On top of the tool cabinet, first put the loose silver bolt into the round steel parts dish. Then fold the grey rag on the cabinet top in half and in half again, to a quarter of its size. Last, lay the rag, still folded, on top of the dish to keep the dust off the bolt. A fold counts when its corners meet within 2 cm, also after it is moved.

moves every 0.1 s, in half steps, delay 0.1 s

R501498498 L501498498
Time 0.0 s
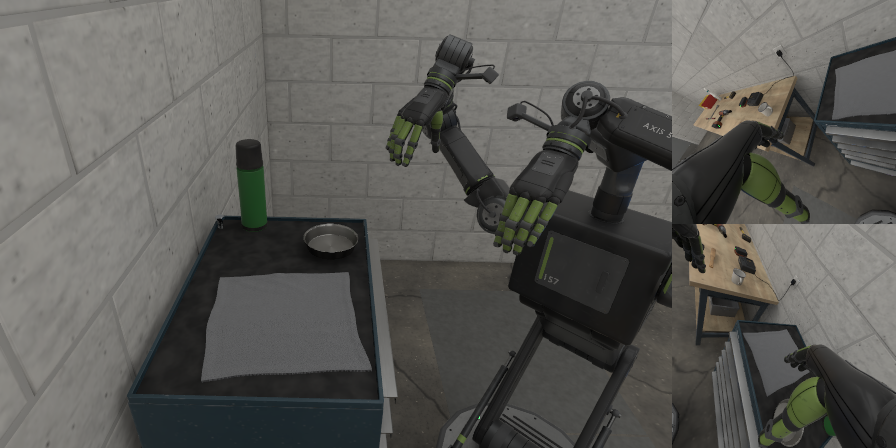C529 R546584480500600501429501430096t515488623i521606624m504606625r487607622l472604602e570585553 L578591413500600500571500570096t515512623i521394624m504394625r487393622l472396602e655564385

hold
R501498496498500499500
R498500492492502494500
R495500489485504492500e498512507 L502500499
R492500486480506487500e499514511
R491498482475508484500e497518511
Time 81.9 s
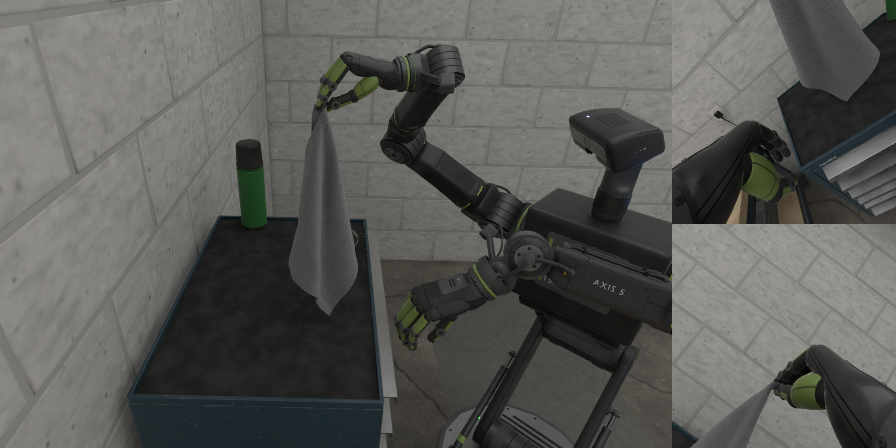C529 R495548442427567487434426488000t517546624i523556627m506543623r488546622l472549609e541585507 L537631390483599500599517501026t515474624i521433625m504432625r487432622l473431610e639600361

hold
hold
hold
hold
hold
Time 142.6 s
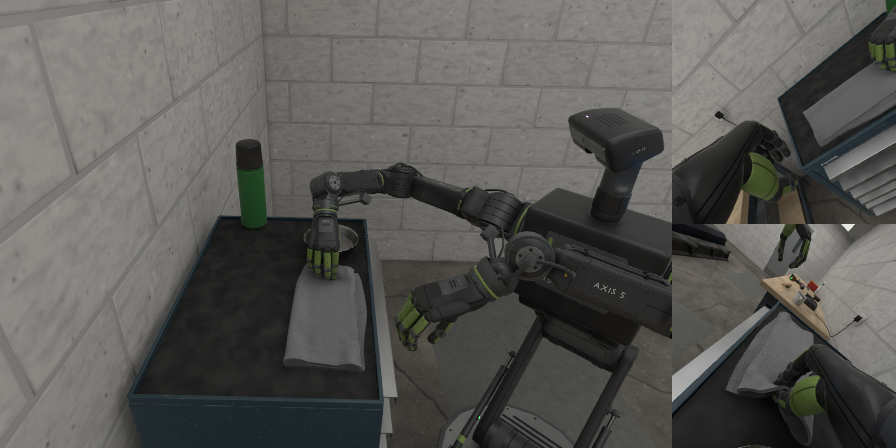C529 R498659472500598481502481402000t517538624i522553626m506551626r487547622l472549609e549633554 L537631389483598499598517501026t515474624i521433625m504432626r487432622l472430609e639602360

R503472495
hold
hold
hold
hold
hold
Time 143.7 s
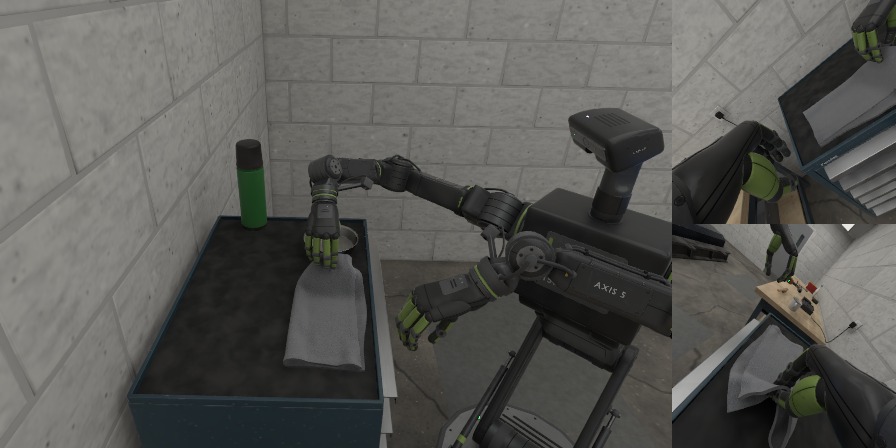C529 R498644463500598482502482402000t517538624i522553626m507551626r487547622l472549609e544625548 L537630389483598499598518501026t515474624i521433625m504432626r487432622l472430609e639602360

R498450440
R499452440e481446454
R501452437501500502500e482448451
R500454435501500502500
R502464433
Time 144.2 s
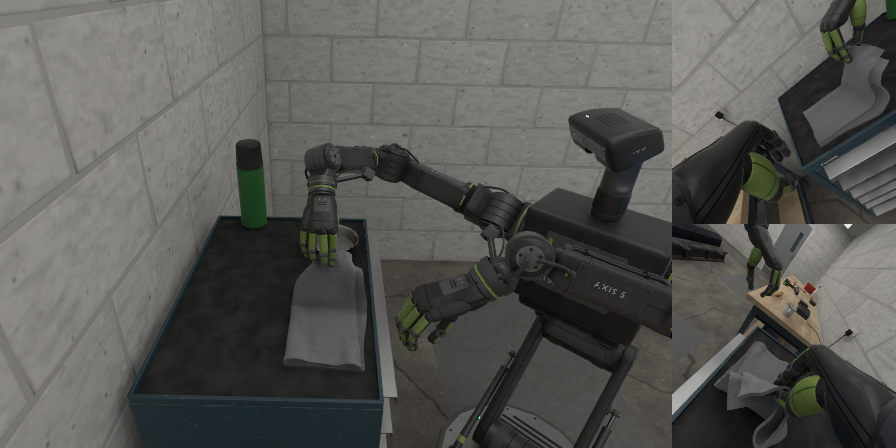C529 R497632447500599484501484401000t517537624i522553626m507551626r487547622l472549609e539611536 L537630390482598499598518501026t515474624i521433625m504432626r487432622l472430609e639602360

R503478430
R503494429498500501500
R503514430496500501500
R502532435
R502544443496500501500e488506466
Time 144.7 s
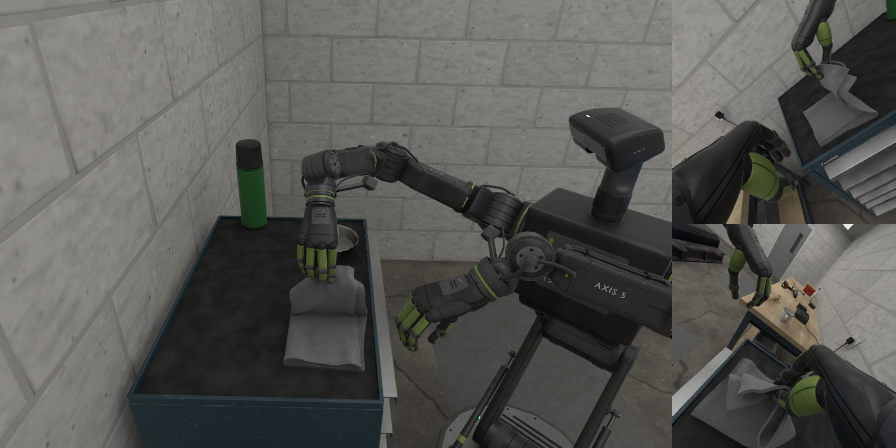C529 R497631428500599483501483401000t517538624i522553626m507551626r487547622l472549609e534605522 L537631389483598499598517501026t515474624i521433625m504432626r487432622l472430609e639602360

R504550447494500500500e490508472
R505552451
R504552455496500501500
R504550462
R503544468
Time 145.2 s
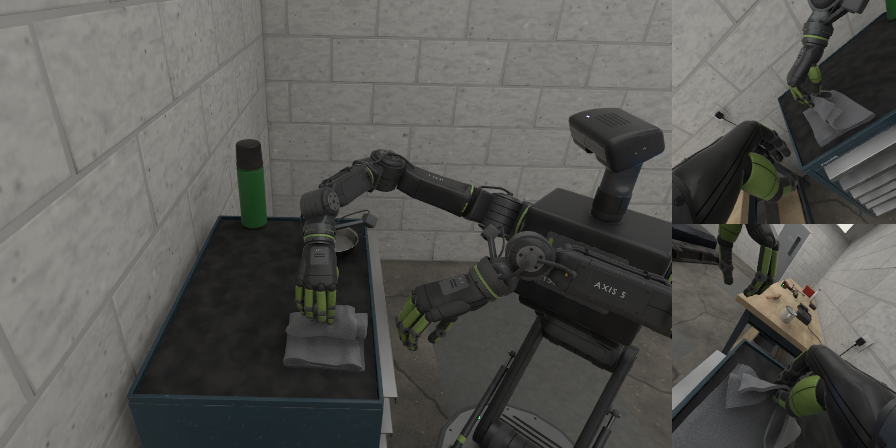C529 R497645414501598480501480402000t517538624i522553626m507551626r487547622l472549609e531607513 L537630389482598499598518501026t515474624i521433625m504432626r487432622l472430609e639602360

R502536472
R502530479
R503518489
hold
hold
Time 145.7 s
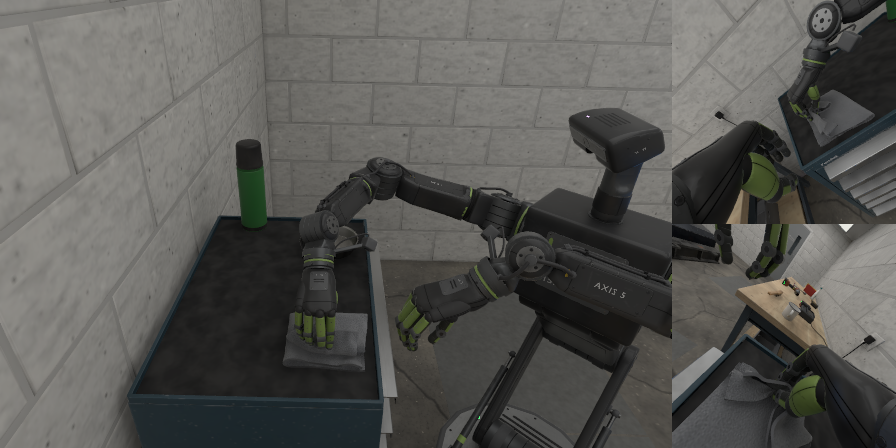C529 R497654408501598479501479402000t517538624i522553626m507551626r487547622l472549609e530611508 L537630389483598499598517501026t515474624i521433625m504432626r487432622l472430609e639602360

hold
hold
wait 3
R502472516504500501500e505484505
R501446533511502501500e511468509
R501434541513502501500e511468509
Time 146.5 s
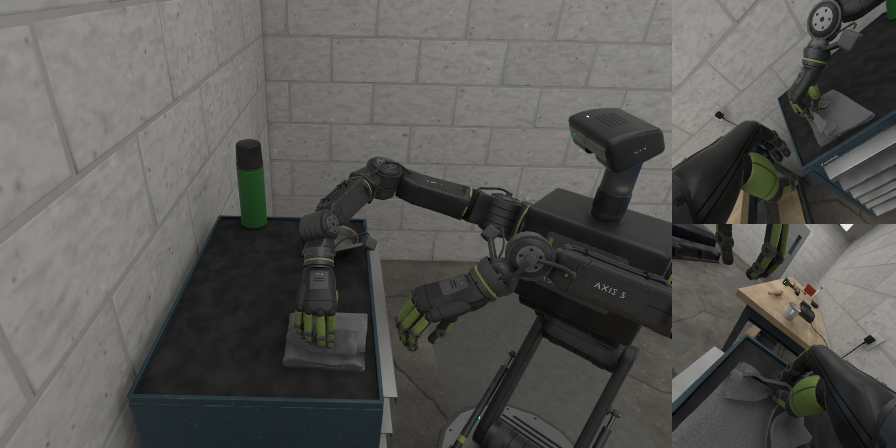C529 R497652410500598480501480402000t517538624i522553626m507551626r487547622l472549609e530609509 L537631389483598499598517501026t515474624i521433625m504432626r487432622l472430609e639602360

R503436541513500501500e510470505
R502440543515500500500
R502446545516500499500
R504450551518500499500
R503452555519500501500
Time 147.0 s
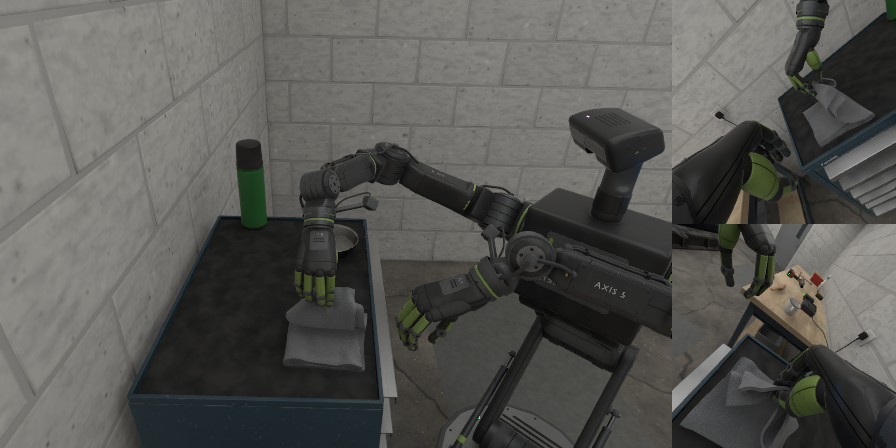C529 R496636422500600493500493400000t517537625i522552626m507551626r487547622l472549609e533601512 L537630389483598499598518501026t515474624i521433625m504432626r487432622l472430609e639602360

R504454557519500501500
R504460551521498500500
R505482526525498499500e506472469
R503508497531500499500e503472445
R503532468531500499500e496488428
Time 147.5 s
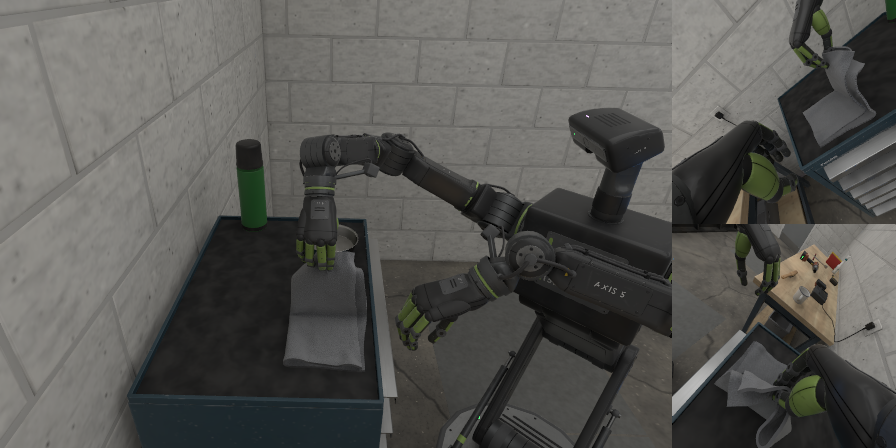C529 R496627435500599512501512401000t517537625i522552626m507551626r487547622l472549609e536595512 L537630390483598499598518501026t515474624i521433625m504432626r487432622l472430609e639602360

R503548453527500501500e488508422
R502556449523500502500
R502554449517500501500
R503548451511500501500
R503546453506500500500
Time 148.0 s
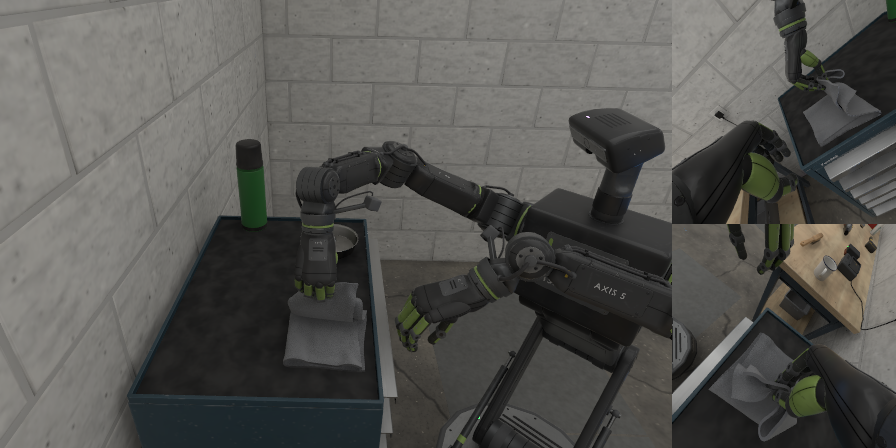C529 R496639425500594535501535406000t517537625i522552626m507551626r487547622l472549609e534596493 L537631389483598499598517501026t515474624i521433625m504432626r487432622l472430609e639602360

R504542457
R504538462
R503532466
R504526472
R504514484
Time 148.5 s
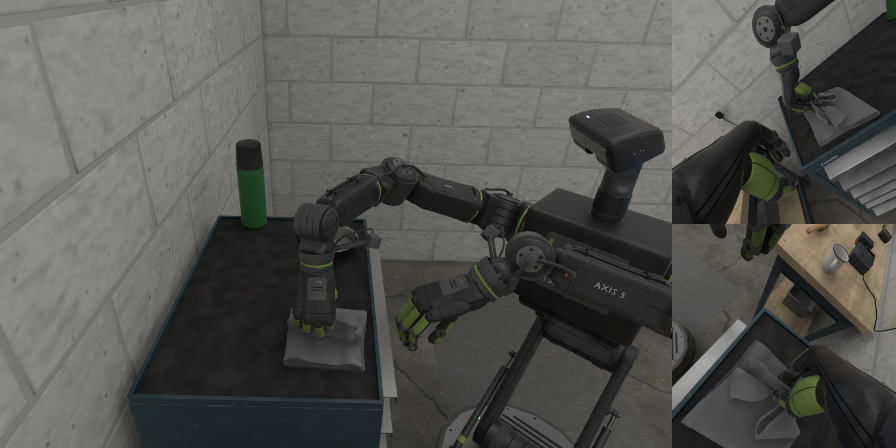C529 R496651414500593537501537407000t517537624i522552626m507551626r487547622l472549609e534601481 L537630389483598499598517501026t515474624i521433625m504432626r487432622l472430609e639602360

hold
hold
hold
hold
hold
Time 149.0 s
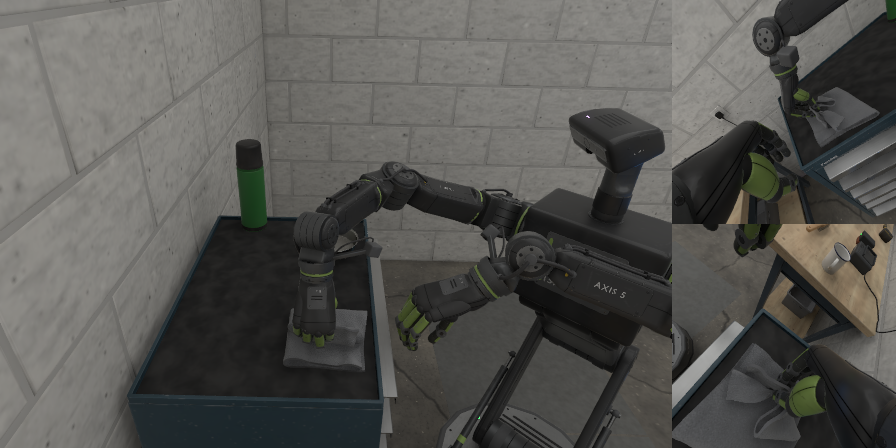C529 R496653412500593537501537407000t517537624i522552626m507551626r487547622l472549609e534602480 L537630390482598499598518501026t515474624i521433625m504432626r487432622l472430609e639602360

R505500495
R504504491
R504508486
R505506488
R504502493
hold
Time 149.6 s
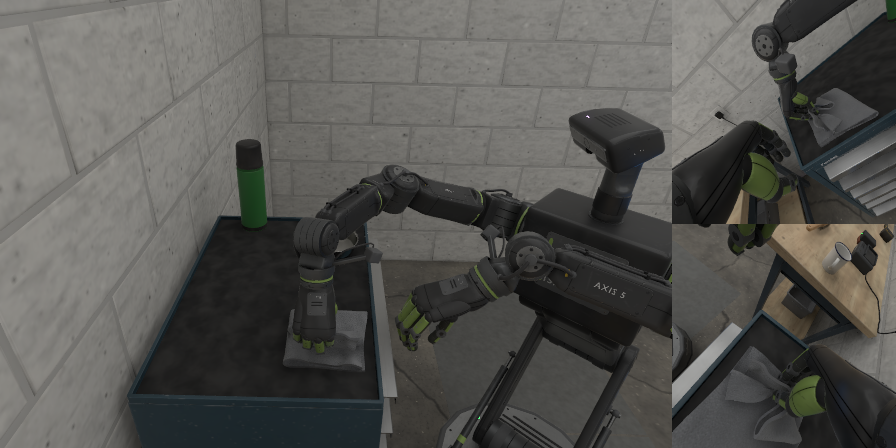C529 R497654409500593537501537407000t517537624i522552626m507551626r487547622l472549609e534604477 L537630389483598499598517501026t515474624i521433625m504432626r487432622l472430609e639602360

hold
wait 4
Rt503535482
Rt502529486i498484492m498492495r500503500l499503501
Rt500510495i499499498m498504498r500511501l499511501
Rt499491500i501512500m498516500r500523502l499518501
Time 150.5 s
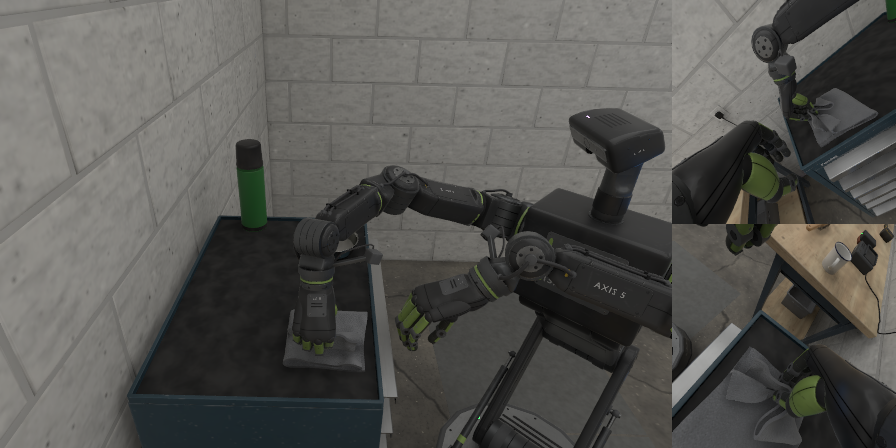C529 R496655409500593537501537407000t515538624i518553626m505550625r487548622l472551610e534604477 L537630389483598499598517501026t515474624i521433625m504432626r487432622l472430609e639602360

Rt500485501i503515500r500517501l500518500
Rt500483501i502516499m500515500r501508499l501510499
Rt500491501i500508500m500507500r500504498l502506499
Rt500498500i500502500m500503500r500503499
hold
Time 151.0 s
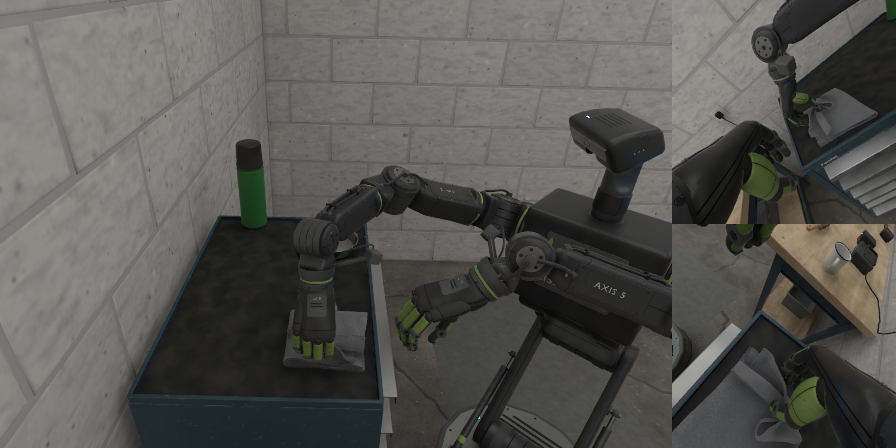C529 R496655409500593537501537407032t515523625i521571625m504570625r488568621l472571610e534604477 L537630389483598499598517501026t515474624i521433625m504432626r487432622l472430609e639602360

hold
hold
R504494499m500501500r500501500l500501500
R503474497498500501500t500490500i500510500m500510500r500510500l500510500e507488490
R503454495494500500500
R505456503482500501500t500492500
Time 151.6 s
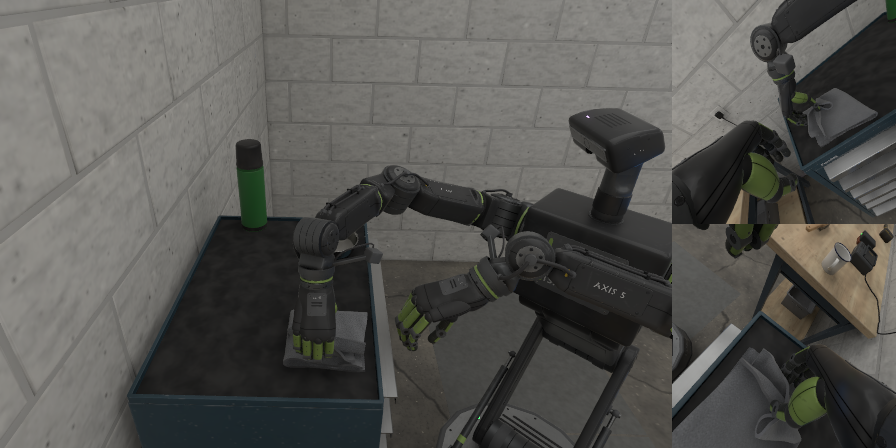C529 R496653409500593537501537407035t515522625i521572626m504572625r487572622l473575610e535603476 L537630389483598499598517501026t515474624i521433625m504432626r487432622l472430609e639602360

R507472517471500502500
R504482528469500501500
R504484528466500499500
R505486526466500499500
R507486525466500499500
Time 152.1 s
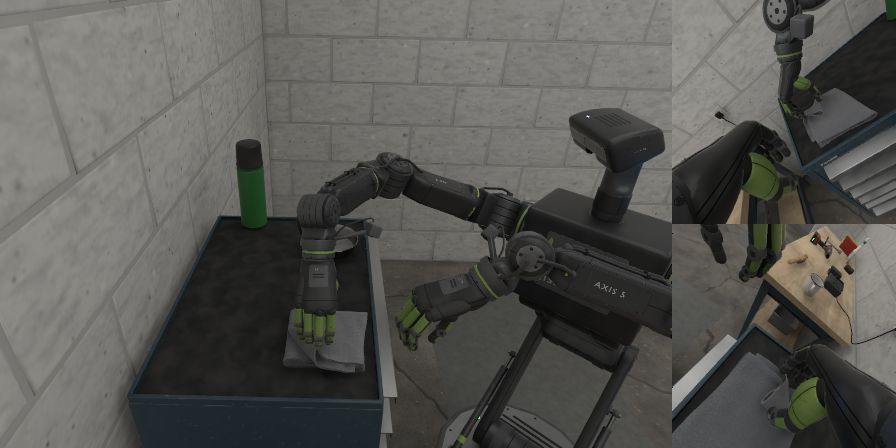C529 R497646412500599514501514401051t515514625i521580626m504580625r487580622l473582609e532602494 L537630390482598499598518501026t515474624i521433625m504432626r487432622l472430609e639602360

R507486525467500501500
R505486526467500501500
R505486526466500499500e505528567
R505488526468500499500
R504490515481500499500
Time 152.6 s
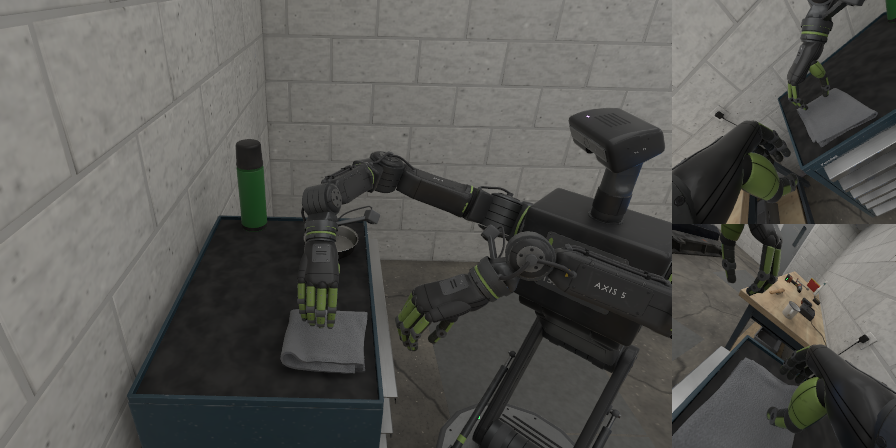C529 R498643418500598483501483402051t515514625i521580626m504580625r487580622l473582609e531609515 L537630389482598499598518501026t515474624i521433625m504432626r487432622l472430609e639602360

hold
hold
hold
R504498501
hold
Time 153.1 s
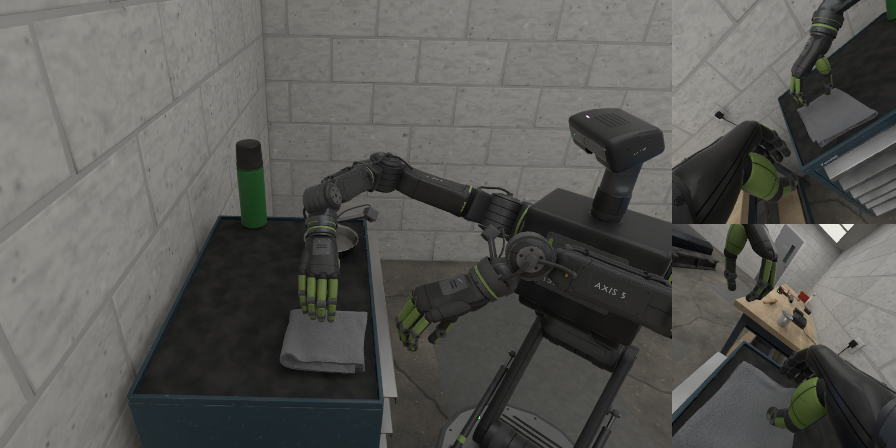C529 R498642419500597474501474403051t515514625i521580626m504580625r487580622l473582609e532611519 L537631389483598499598517501026t515474624i521433625m504432626r487432622l472430609e639602360

R507500494508500500500t500495500i500505500m500505500r500505500l500504500
R512506482521500500500
R515510471532500501500l500504500
R516510468536500502500
R516510470535500500500
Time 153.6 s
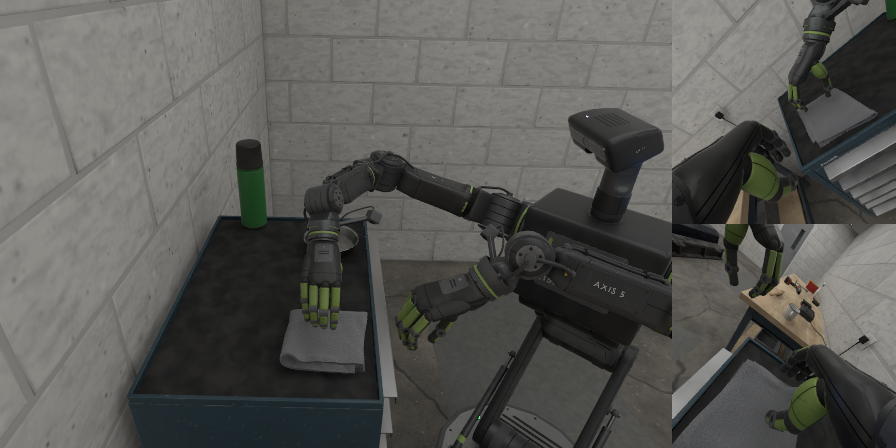C529 R499644417500599488501488401060t515510625i521584626m504584625r487584622l473586609e531607512 L537630390483598499598517501026t515474624i521433625m504432626r487432622l472430609e639602360

R518516474535500500500
R517520472535500500500
R517524472535500500500
R516526470534500501500e514486411
R515528473534500501500
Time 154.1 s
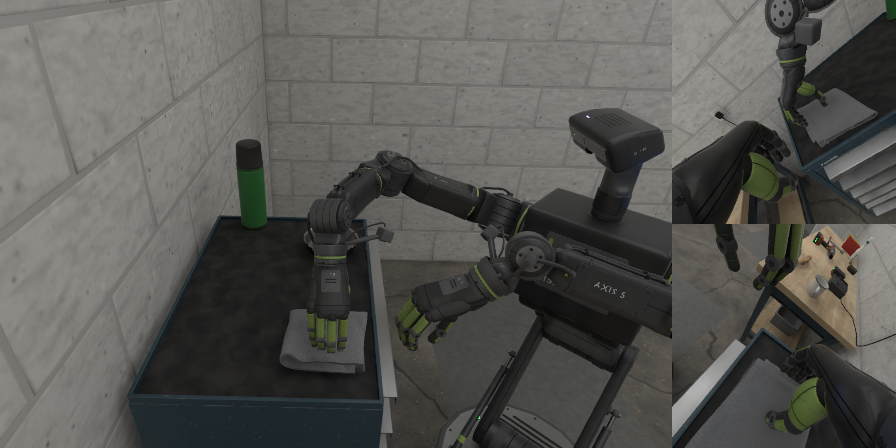C529 R503649410500598521501521402060t515509625i521584626m504584625r487584622l473587609e532601491 L537630390483598499598517501026t515474624i521433625m504432626r487432622l472430609e639602360

R513520480525500501500
R507508490
hold
R503498503500500500500
hold
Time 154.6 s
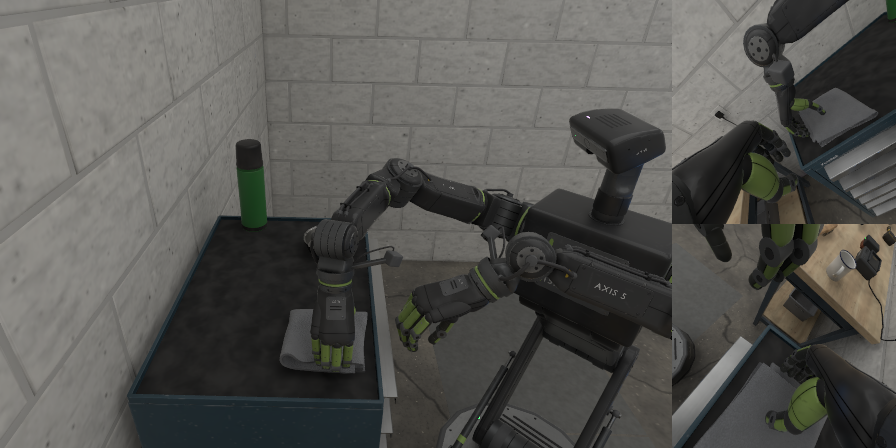C529 R505653406499593538501538407060t515509625i521584626m504584625r487584622l473587609e535600478 L537630389483598499598517501026t515474624i521433625m504432626r487432622l472430609e639602360

hold
R502504501
R504512505
R502516506
R503514503
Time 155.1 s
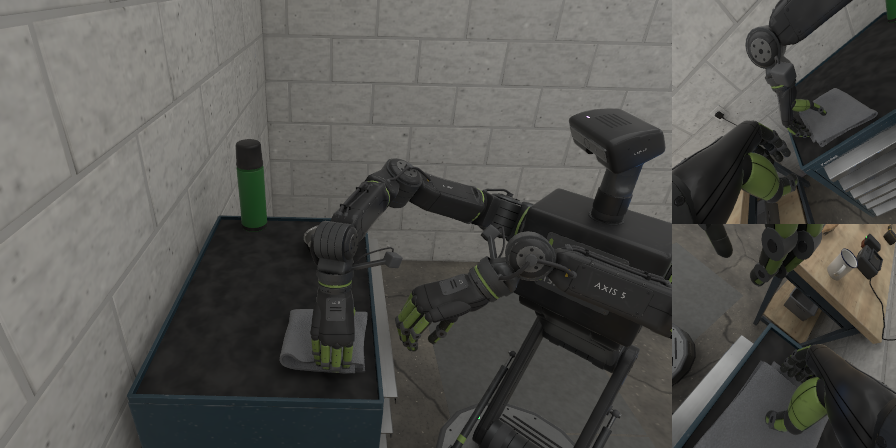C529 R505655407500593538501538407060t515509625i521584626m504584625r487584622l473587609e535600479 L537630389482598499598518501026t515474624i521433625m504432626r487432622l472430609e639602360

R504508501
R504500501
hold
hold
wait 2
R502500501
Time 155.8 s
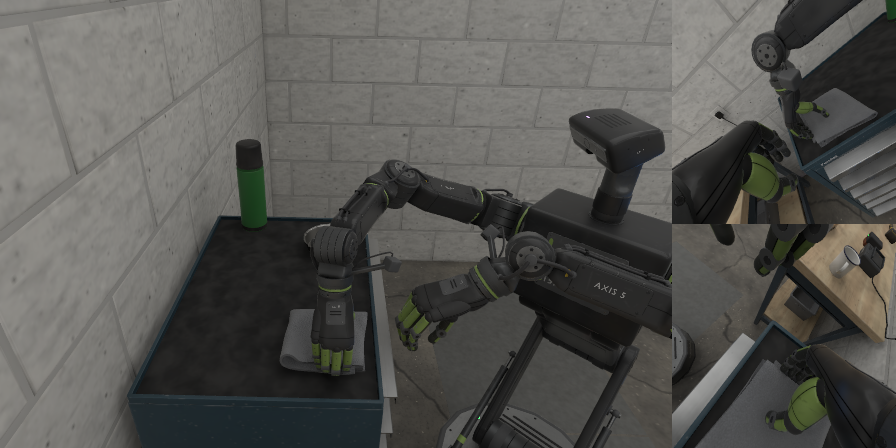C529 R505657407500593538501538407060t515509625i521584626m504584625r487584622l473587609e534601480 L537630389483598499598517501026t515474624i521433625m504432626r487432622l472430609e639602360

R502504501
R502504499500498500500
R502504499
R504504501
R504504501
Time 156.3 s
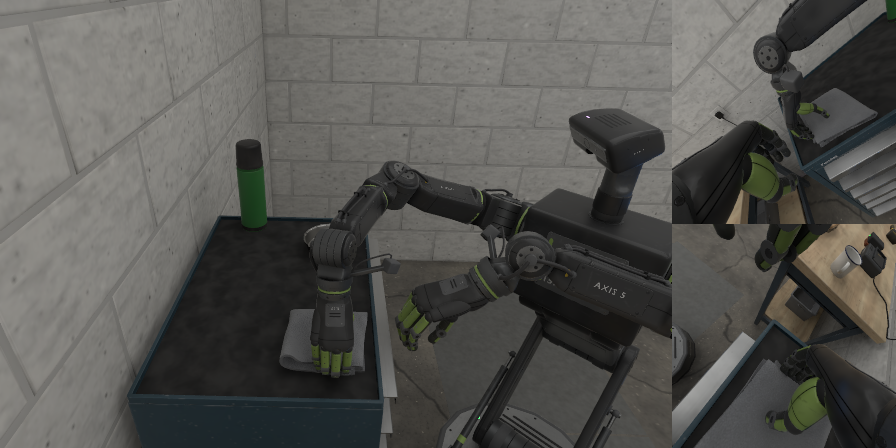C529 R505658407499593538502538407060t515509625i521584626m504584625r487584622l473587609e534602480 L537630389483598499598518501026t515474624i521433625m504432626r487432622l472430609e639602360

R502502501
R502498501
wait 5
R504498501
R509498502
R513500502m501501500
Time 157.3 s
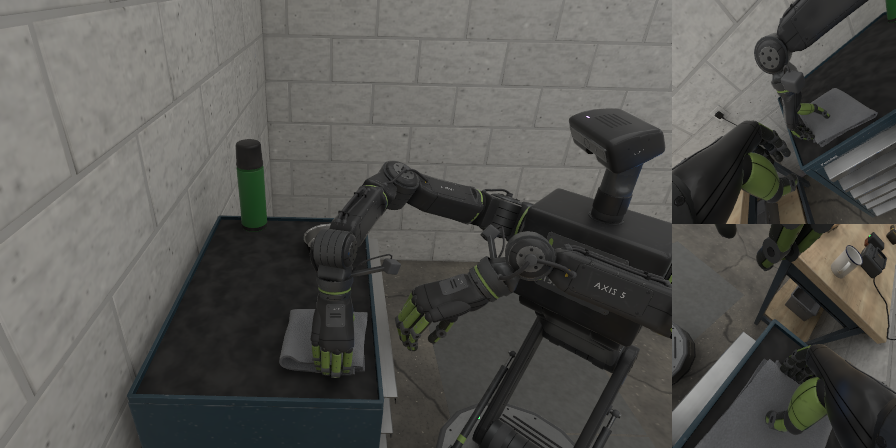C529 R505659408499593537502537407060t515509625i521584625m504584625r487584622l473587609e534602480 L537630389483598499598517501026t515474624i521433625m504432626r487432622l472430609e639602360

R515500502i499501500
R517500501
R517500501500500500500m500501500
R515500502
R515498502i501501500
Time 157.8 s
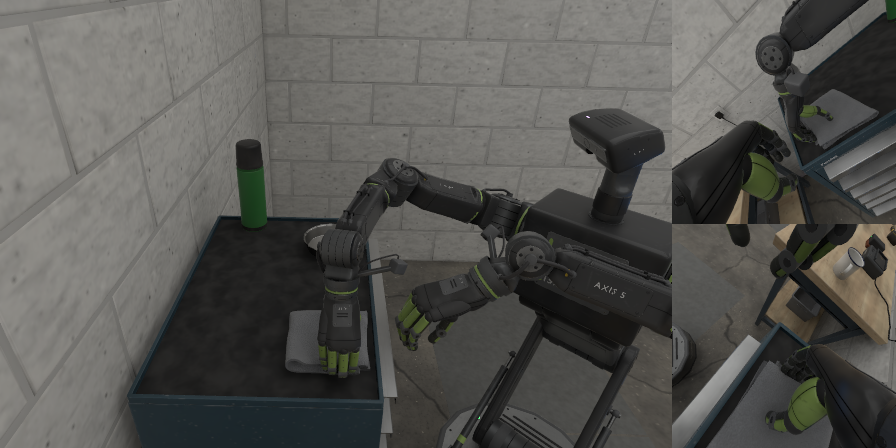C529 R508659408499593537501537407060t515509625i520584625m504584625r487584622l473587609e534601482 L537630389483598499598518501026t515474624i521433625m504432626r487432622l472430609e639602360

R515500500
hold
hold
R504498501
R502498501
R496500501m499500501
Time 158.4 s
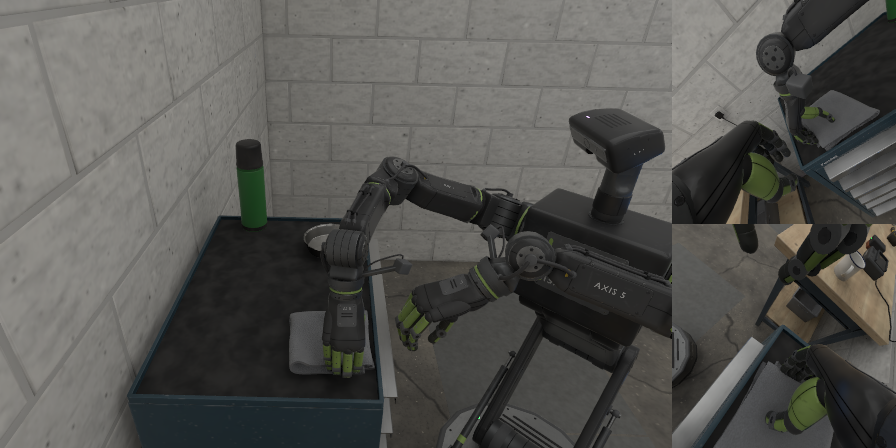C529 R510659408500593537501537407060t515509625i521584625m504584625r487584622l473587609e534601483 L537630389483598499598517501026t515474624i521433625m504432626r487432622l472430609e639602360

R488500501i501502500
R484500501
R481500499m500501500
R483500499
R485500500
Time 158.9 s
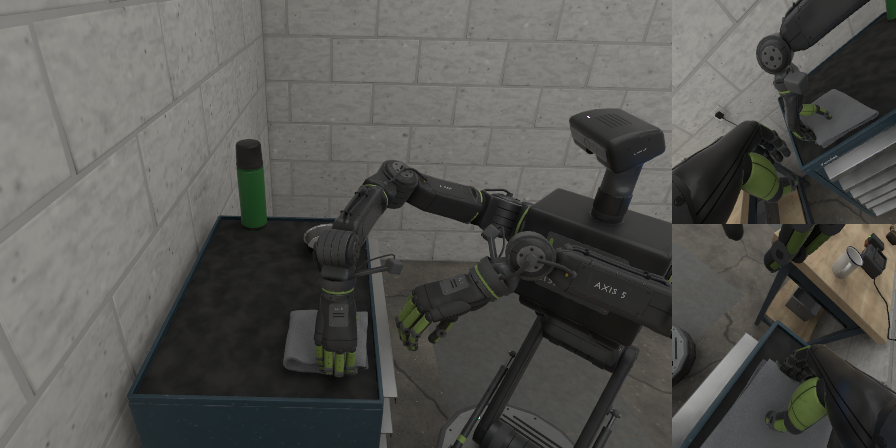C529 R506659408500593537502537407060t515509625i522584625m504584626r487584622l473587609e533602481 L537630389482598499598518501026t515474624i521433625m504432626r487432622l472430609e639602360

hold
hold
hold
R503486495t500507500i499493500m500493500r500493500l500494500
R500476492t500512500i499488500m500488500r500488500l500489500
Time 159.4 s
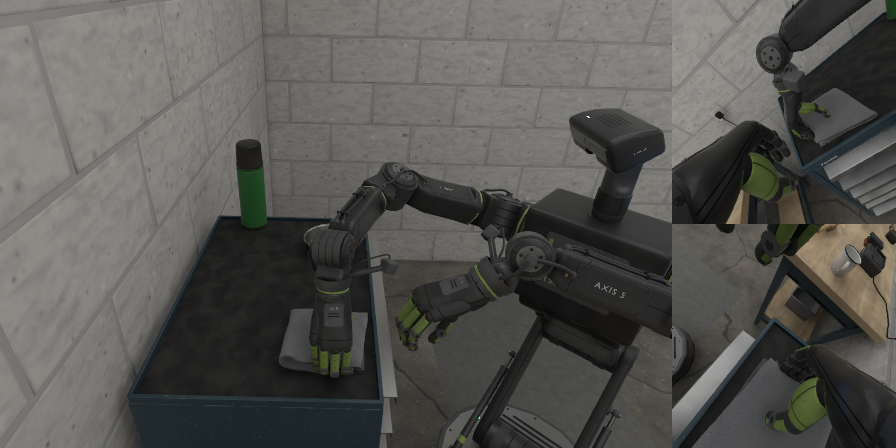C529 R504659408500593537502537407060t515509625i522584625m504584625r487584622l473587610e533603480 L537630390482598499598518501026t515474624i521433625m504432626r487432622l472430609e639602360

R494476487494500502500t500507500i500492500m500493500r500493500l500494500
R489480484488500501500t501509499i500496499m500498499r500495500l500495499
R483486484484502501500t500503500i500497500m500498500
R479490485484502501500t500507499i500495500m500496500r500494500l500493500
R477494486482500501500t501517496i500489498m500493499r500494500l500494500
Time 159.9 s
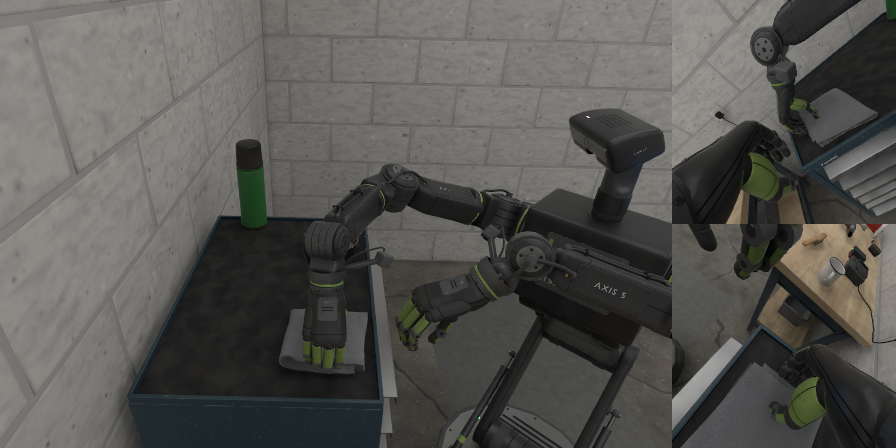C529 R500655404500596529501529404037t515521624i521573625m504574625r487573622l473575609e534603479 L537630389482598499598518501026t515474624i521433625m504432626r487432622l472430609e639602360

R480496487482500501500t500503500i500498500m500499500
R490496493t500494501i500503501r500503500l500503500
hold
hold
R504498499i500501500
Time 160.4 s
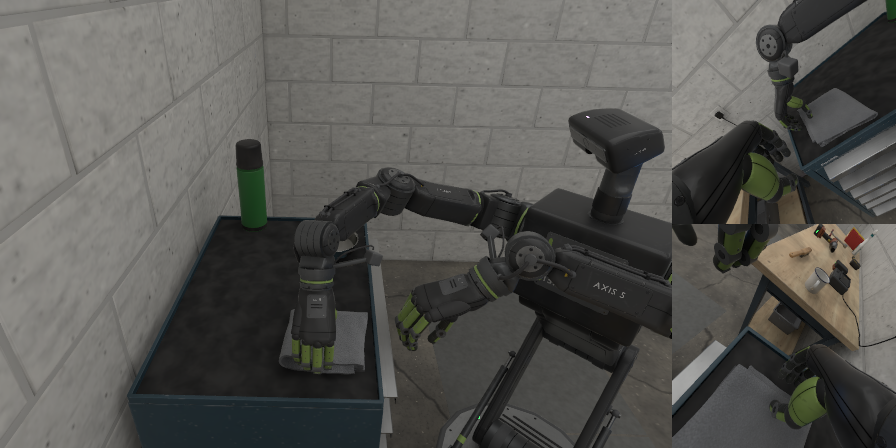C529 R497654401500598520501520402034t515522624i521571626m504572625r487572622l473574609e532606480 L537630389483598499598517501026t515474624i521433625m504432626r487432622l472430609e639602360

hold
hold
R505508503498500501500i500499500r500497500l500497500
R506516507496500499500t500505499i500496499m500499499
R505522509t500503500i500497500m500497500l500498500
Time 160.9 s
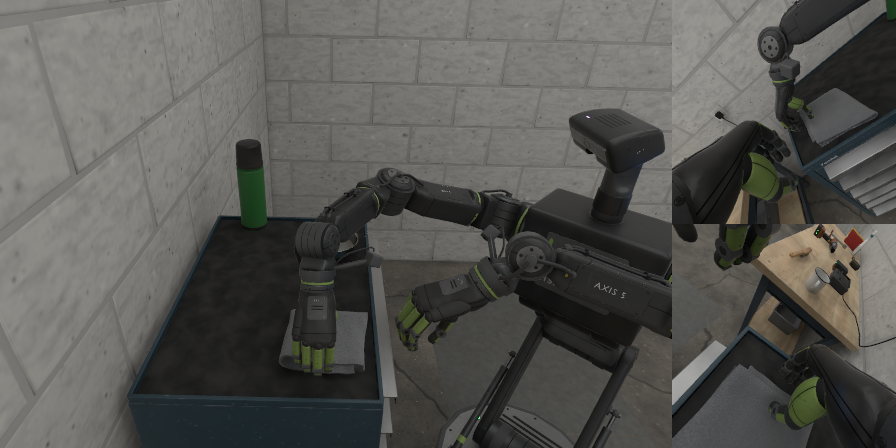C529 R497656401499598519501519402035t515521624i521572626m504572625r487571622l473573609e532606480 L537630389483598499598518501026t515474624i521433625m504432626r487432622l472430609e639602360

R505520509498500499500t500506499i500497499m500498500
R505510505t501511498i500494499m500497500
Rt500501500i500498500m500499500r500497500l500497500
Rt499496501i500502501r500500499l499500500
Ri500504501r500501500l500501500
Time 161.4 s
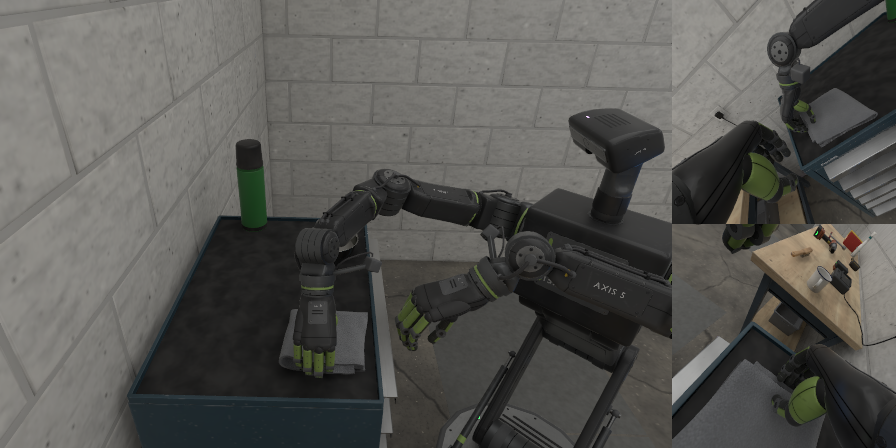C529 R497659402500599517501517401023t516530623i521566625m504569625r487568622l472570609e531608484 L537630389483598499598517501026t515474624i521433625m504432626r487432622l472430609e639602360

R502498501m500501500
R502500501
R502502501
R502502501
R504504501
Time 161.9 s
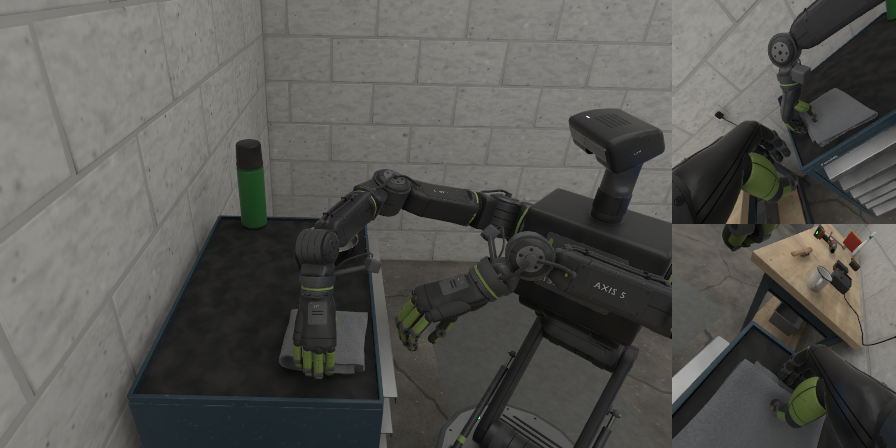C529 R497660403500599517501517401030t515525624i521569626m504570625r487570622l472572609e531609484 L537630389483598499598517501026t515474624i521433625m504432626r487432622l472430609e639602360

R504504501
R502504501
R503504503
R503504503
R504504501
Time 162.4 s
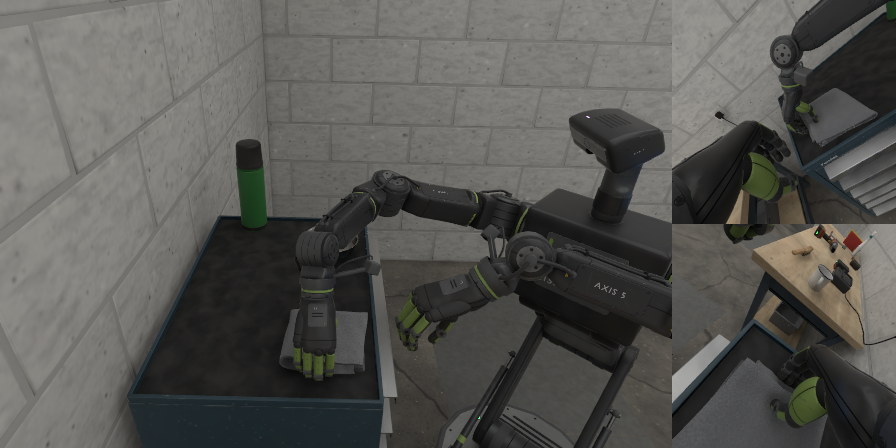C529 R497661403500599517501517401029t515525624i521569626m504570625r487570622l472572609e531609484 L537630389482598499598518501026t515474624i521433625m504432626r487432622l472430609e639602360

R504504501t500499501
Rt500498501
R502502501t501498501
hold
Rt501498500
hold
Rt500505500i500495500m500496500r500495500l500495500
R503502503502500501500t500504500
R504502505504500501500t500505500i500494500m500495500r500495500l500495500
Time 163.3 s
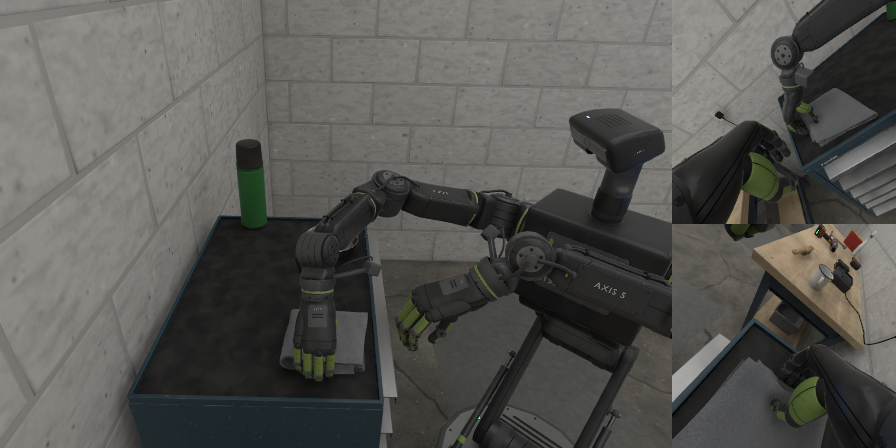C529 R497662403500599517501517401028t515525624i521568626m504569625r487569622l472571609e530610484 L537630389483598499598517501026t515474624i521433625m504432626r487432622l472430609e639602360

R504502505504500501500t500505500i500494500m500495500r500495500l500495500
R504502505504500501500i500494500m500495500r500495500l500495500
R504502505506500500500t500504500i500494500m500495500r500495500l500495500
R504502505t500505500i500493500m500495500r500495500l500495500
R504504505504500501500t500505500i500493499m500495500r500495500l500495500
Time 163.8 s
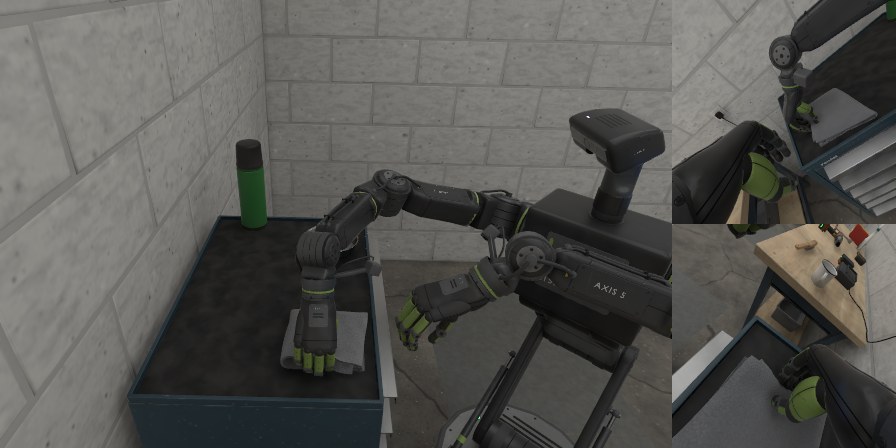C529 R497662404500598521501521402015t515531625i521560626m504561625r487561622l472562609e531609483 L537630389483598499598518501026t515474624i521433625m504432626r487432622l472430609e639602360

R502504506504500501500t501506500i500491499m500495500r500494500l500495500
R502502506t501503499i500491498m500494499r500494500l500494500
Ri500491498m500494500r500494500l500494500
Ri499496499m500494500r500494500l501494500
Ri499497499m500494499r500495499l501495500
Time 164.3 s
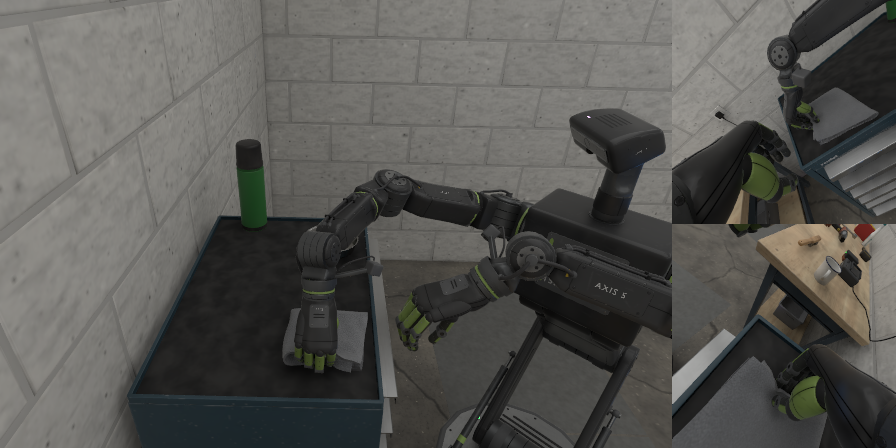C529 R497661405499597524501524403008t514531625i522553626m504555626r487552622l472554609e531609483 L537630389482598499598518501026t515474624i521433625m504432626r487432622l472430609e639602360

Rm500493499
Rt502516495i499490496m500496497
Rt504529489i498483493m501493495
Rt506539482i497478489m501490493
Ri497479490
